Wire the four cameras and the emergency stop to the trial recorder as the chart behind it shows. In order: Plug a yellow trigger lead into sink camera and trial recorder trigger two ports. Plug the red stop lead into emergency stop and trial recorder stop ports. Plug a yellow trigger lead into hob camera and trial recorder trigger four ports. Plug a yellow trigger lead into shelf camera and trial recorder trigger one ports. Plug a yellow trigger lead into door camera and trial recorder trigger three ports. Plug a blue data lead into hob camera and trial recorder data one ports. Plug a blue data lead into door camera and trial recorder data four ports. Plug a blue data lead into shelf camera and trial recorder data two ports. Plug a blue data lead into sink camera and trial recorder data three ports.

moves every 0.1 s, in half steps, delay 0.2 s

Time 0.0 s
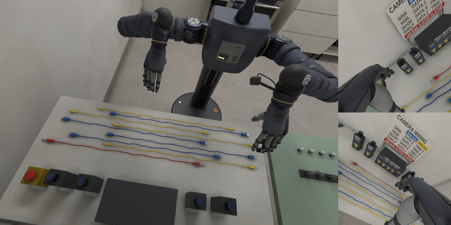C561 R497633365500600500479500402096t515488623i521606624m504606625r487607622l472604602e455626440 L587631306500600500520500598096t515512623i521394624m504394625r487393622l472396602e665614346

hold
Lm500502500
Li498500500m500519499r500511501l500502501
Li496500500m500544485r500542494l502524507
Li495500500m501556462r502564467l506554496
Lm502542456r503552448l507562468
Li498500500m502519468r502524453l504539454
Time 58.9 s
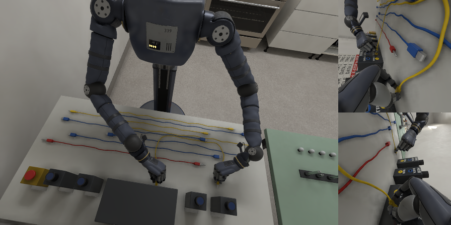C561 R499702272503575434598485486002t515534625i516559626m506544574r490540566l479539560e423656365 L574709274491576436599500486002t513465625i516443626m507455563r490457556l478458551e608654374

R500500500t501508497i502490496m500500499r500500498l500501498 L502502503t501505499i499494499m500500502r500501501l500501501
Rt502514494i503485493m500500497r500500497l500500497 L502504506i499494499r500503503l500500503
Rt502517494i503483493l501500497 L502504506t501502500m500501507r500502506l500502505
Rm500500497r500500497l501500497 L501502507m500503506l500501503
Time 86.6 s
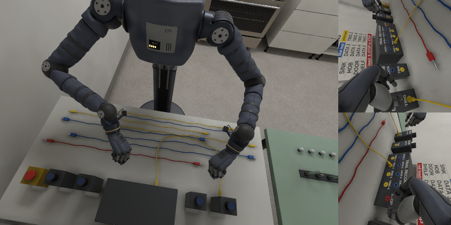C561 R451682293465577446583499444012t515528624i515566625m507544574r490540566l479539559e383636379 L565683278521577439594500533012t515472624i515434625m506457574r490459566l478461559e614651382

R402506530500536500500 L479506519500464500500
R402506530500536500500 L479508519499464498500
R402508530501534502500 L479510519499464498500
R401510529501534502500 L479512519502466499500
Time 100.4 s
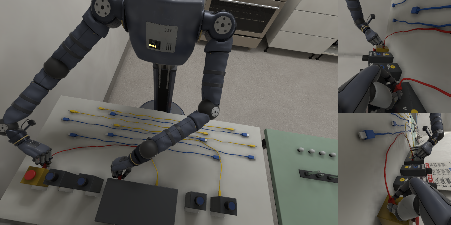C561 R369701288498577436600500496001t519536624i516561626m507545563r490543556l478542551e385639378 L458695275485578439597500477001t520463623i517439626m507455563r489457556l478458551e553651340

R502500499t499495500i499506499m500500502r500499502l500499501 Lt500503500
Rt497494500i499503499m500498504r500499504l500498504 Lt500503500
R501498502t497496500m500499507l500499503 L500500503
R501492504i500499500m500499504r500499506l501499505 L503492508
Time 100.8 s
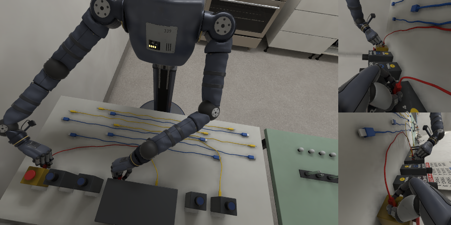C561 R369702287498577436600500496008t518532624i515565626m507545564r490542557l478541551e385639379 L459695274485578439597500477006t519467623i517436626m507455563r489457556l478458551e554651340

R501476512 L509476515t499501500m500500501r500501501l500500501
R507458525500502500500m499500502r499500504l500500503 L526460528500498500500t498502501i499501500m500501505r500502503l501502503
R515444542500506500500i500499500r500500502l500500502 L547454542500492500500
R523442556500514500500r500500502l500500502 L568456551500484500500t498502501m500500506r501503503l500501502
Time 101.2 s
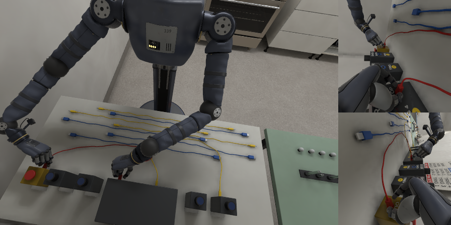C561 R369697290497577436600500495010t516529624i515565626m507543569r490541563l479540557e382640386 L461691278486578439597500477008t518468623i517435626m507456564r490458557l478459552e558652341

R531448562500524500500m500500502 L580464554500476500500t498501500m500500505r501502504l501502503
R537460565499530498500m500500502r500499501e458458619 L586474552500470500500i499500500m500500505r501502503l501502503
R541470562497532500500m500500502r500499501 L588484548500468497500m500501503r500499504l501502503
R540478558499532498500m500500502l501499501 L590490547500468497500m499500502r499499504l500500502
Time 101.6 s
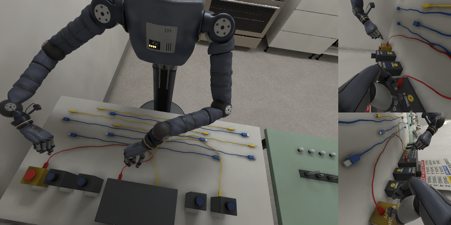C561 R374687301488577437598501481010t516529624i515565626m506543571r490541565l478540559e374638405 L475683288494578438600500491009t516470624i516436626m507456571r490461561l478461555e570655346

R539484556499532498500m500500502 L591492546500468500500m499500502
R534490550500528500500 L585496541500472500500r500500502l500500501
R527494538500522500500e482428519 L565500531499478498500m500500501l500500501
R518498527499518498500e489448509 L548502523500482497500
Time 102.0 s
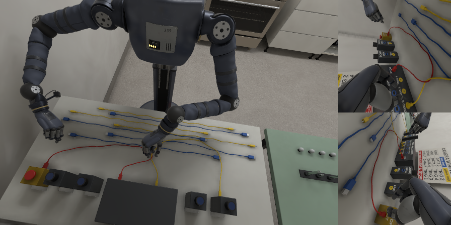C561 R382682316471576442590501456009t516529624i515565626m506543574r490540566l479539560e365617426 L497680299510578438599500516009t516470624i515436626m506457574r490460565l478462558e587661362

R516500523499516498500e493462508 L542502518500484497500l501499501
R521500524502514499500e499486518 L543500520500484500500
R529500531502518499500e515538542 L556500527500480500500l500499501
R528498539500524500500e535586571 L569502533499476498500
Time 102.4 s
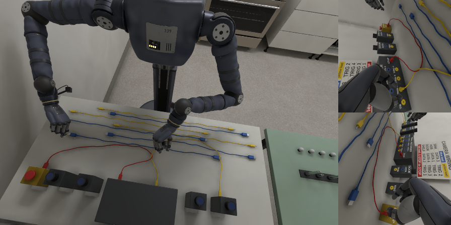C561 R386682322465577446584500446009t516529624i515565626m506543574r490540566l479539560e363609428 L508681304518578440596500528009t516470624i515436626m506457574r490460566l479461559e593662369

R524500547498528501500e556610585 L579504537499474498500
R526502550498532501500e573614578 L586506539499472498500
R531506549500534500500e583608567 L592508540500468500500
R534508547500534500500 L595510540502466499500
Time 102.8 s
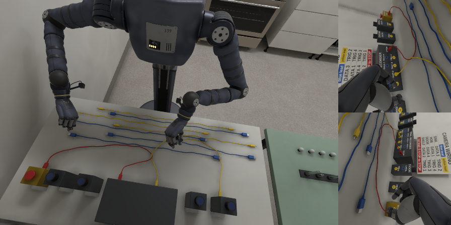C561 R392682332455576454571499430009t516529624i515565626m506543574r490540566l479539560e374630445 L525681312529577444589500546009t516470624i515436626m506457574r490460566l478461560e603660382

R534508547501534502500 L595512540500466497500
R534510547501534502500 L593512539499468498500
R534512547500532500500 L593514539499468498500
R532514548500532500500 L593516539499466498500
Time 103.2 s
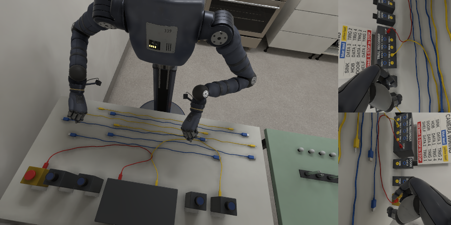C561 R398684343445577467551500414009t516529624i515565626m506543574r490540566l479539560e394649456 L546684321542577453575500567009t516470624i515436626m506457574r490460566l478461560e615653396

R531516547501534502500 L593518539500466497500
R533520545501534502500 L595520538500466497500
R532522544500532500500 L595522535500466500500
R530522542500532500500 L594524536500466500500
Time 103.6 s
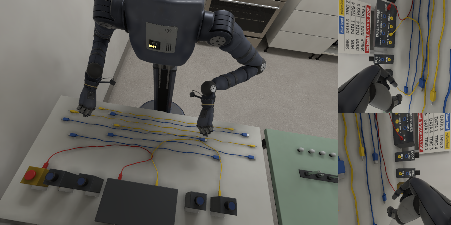C561 R404687353439577480530500405009t516529624i515565626m506543574r490540566l479539560e412657462 L564687329552577463558500581009t516470624i515436626m506457574r490460566l478461560e622645406

R530526542501534502500e590504518 L594526536500464497500
R529530541501534502500e558496516 L594530536500464497500
R524534537501532502500e541494511 L587536534500464497500
R520536532500528500500e535498506 L580540531499466498500
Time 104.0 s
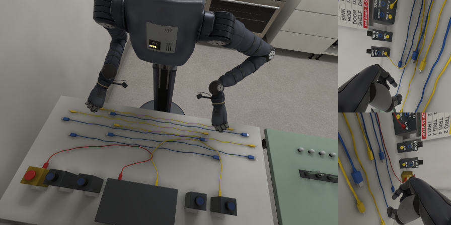C561 R412693364436577498503500400009t516529624i515565626m506543574r490540566l479539560e438660468 L588693339560577479532500595009t516470624i515436626m506457574r490460566l478461560e629630418

R516536523500520500500e515498503 L564542524499474498500
R512536516500510500500e487498503 L541540517
R505528509e476496501 L519528508502496499500
Re484498499 L505512504
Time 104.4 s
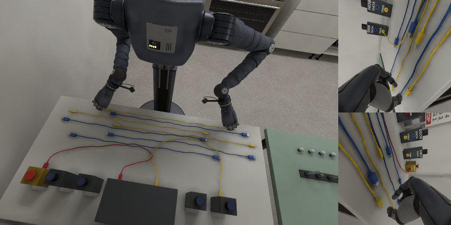C561 R416701370436576508487499401009t516529624i515565626m506543574r490540566l479539560e441659470 L602702345564577490515501599009t516470624i515436626m506457574r490460566l478461560e628629424

L500502500e495504506
hold
hold
R500512500e482504493 L500512500t500499500i501504499
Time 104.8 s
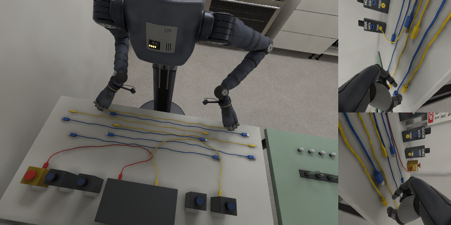C561 R416703370436577508487500401009t516529624i515565626m506543574r490540566l479539560e439659470 L603703345564576491514500599009t516470624i515436626m506457574r490460566l478461560e627630425

R499526498500502500500e467506490 L499526498t500493499i501509498m500500499r500500499l501500499
R499530498e475504491 L499528498500498500500t499499500i500504499m500499500r499500500l501500500
R499526498 L499524498t500493498i501508498m500500498r500500498l500500499
R501516502 L500516500t499502501i499496501m500500501r500500501l500500501
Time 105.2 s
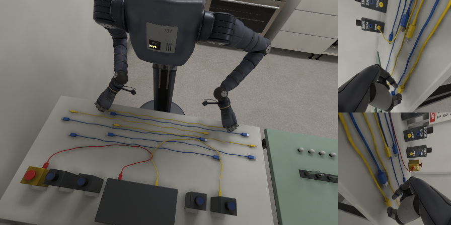C561 R415707370436577509486500401009t516529624i515565626m506543574r490540566l479539560e434659469 L603707345564576491513500599002t516467623i516442624m506457574r490460565l479461559e625633425

Lt500502501
R501504502t500500501 Li499493501
Li499494502
Rt501502501i501494500 L500504500t501497500i500500501
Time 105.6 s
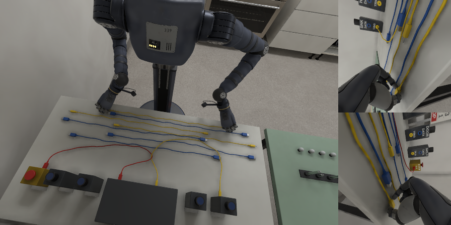C561 R415709370436576508486499401009t515530624i515565626m506543574r490540566l479539560e434659468 L603709345564576491513500599004t515468624i516441625m506457574r490460566l479461560e624634426

Rt501505500i501493500 Lt500495500i500502501
Rt501506500i501493500 Li500504500
Rt501506499i501491499 Lt500495500i501505500
Rt500506500i501490499 Lt501497499i501504499
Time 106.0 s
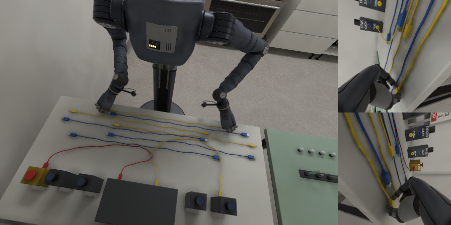C561 R415709370436576508486499401004t515533625i515562627m506543574r490540566l479539560e434660468 L602709345564576491513501599001t515465624i516441626m506456575r490460566l479461560e624634426

Rt500505500i501490499 Lt501491497i501509497m500500498r500500498l500500498
Rt500500499i501493498 Lt502486495i503514494m500500497r500500497
Rt501506497i502488496m500500499r500500499l500500499 Lt502485495i503516494l501500497
Rt502512495i503483493m500500497r500500497l500500497 Lt502485495i503517494m500500497r500500497
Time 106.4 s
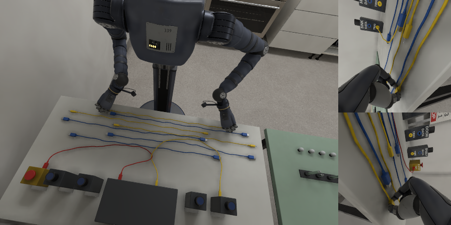C561 R415709370436576508486499401000t514536625i515559627m506543574r490540566l479539560e434660468 L602709344564576491513501599000t515464624i516442626m506456574r490460565l479461559e624634426

Rt502517494i503481492l501500497 Lm500500497r500500497l501499497
Ri503482493m500500497r500500497 Lm500500497r500500497
Rm500500497r500500497l501501497 Lm500500497r500500497l500500498
Rm500500497r500500497 Lm500500497r500500497l500500498
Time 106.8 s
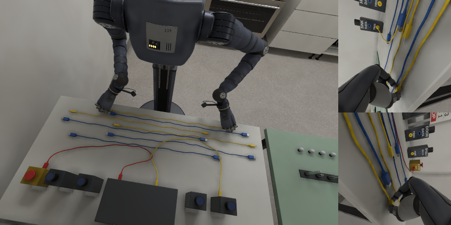C561 R415709370436576508486499401000t515536624i516557626m506543571r490540563l479539557e434660468 L602709344564576491513501599000t515463624i516443626m506456570r490460562l479460556e624634426

Rm500500497r500500497
Rm500500497r500500497l500500498 Lm500500497r500499497l500499498
R501502502t502517494i503481493m500500497l500500498 L502502503t502484494i503518493m500500497l500499498
R501486492t503518494i504480492m500500497r500501497l500500498 L499486496t502483494i503519492
R501464479m500500497l500501498 L496464485m500499498r499499499l500499499
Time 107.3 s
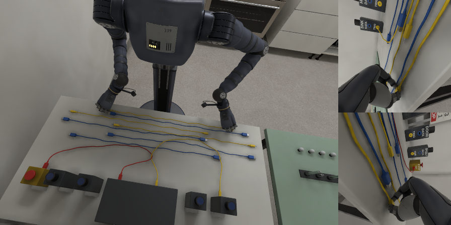C561 R415709370436576508486499401000t515537624i516557626m506543567r491540560l479540554e434660468 L602709344564576491513501599000t515463624i516443626m506456567r490460558l479460553e624634426

R506440462500496500500t502513496i502485495m500501498 L488438469500504500500t501488496i502513495m500499498l500499499
R513426452500490500500t502507498i496489496m500501498r499501499 L481422459500510500500t501492498i501508497r499498499e527470459
R521422443500484500500t504507498m500501499l500501499 L472418454500516500500e527466446
R529424437503480500500t505508498i500489496r499502499 L465420449500520500500e526466442
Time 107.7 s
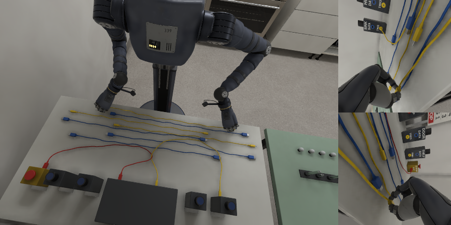C561 R417699364436577507489499401000t513538624i520557627m506544564r491541557l479541551e434664462 L601699340564577490515500599000t515464624i516443626m506455563r490459556l478458551e628630420

R537428433502478499500t504509497i501490496 L460424445500524500500e521470438
R541434433500474500500 L453430443500528500500e518470435
R546440432500472500500e480528406 L449436441500532500500
R549444429500470500500e466522395 L446442440500534500500
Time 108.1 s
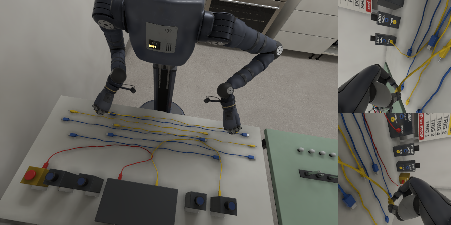C561 R424683350436577497504500400000t517536625i516557626m506545563r490542556l478541551e433673445 L593682328561576480531500595000t515464625i516443625m506455563r490457556l478458551e633623407

R550450428500466500500t500510497r500501500e472516395 L445450442500534500500t502490497i502509497
R553458428500464500500t500512496i502488496e490512402 L446458443500536500500t502488496i502511496
R556464431499464498500t500514495i502486495e498506413 L450466445501536502500t502486495i502513495
R555470434500464497500t502516494i503484494 L452476448500536503500t502485494i502515494
